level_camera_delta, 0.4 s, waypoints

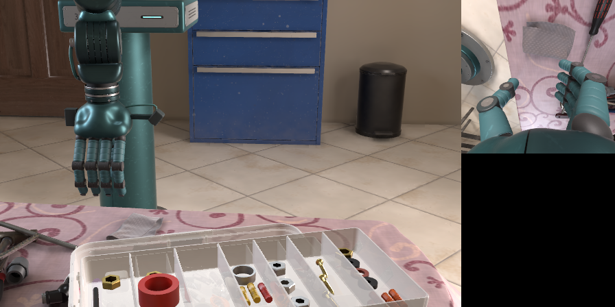R -224 372 998, 0 100 0, -7 0 -100, 69, tips 0 -45 144, 35 42 147, 12 42 146, -12 42 147, -35 42 146. Camera 886, 0 31 95, 100 0 0

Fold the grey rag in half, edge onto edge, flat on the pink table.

R480464532500500500499t500500500i500500500m500500500r500499500l500500500
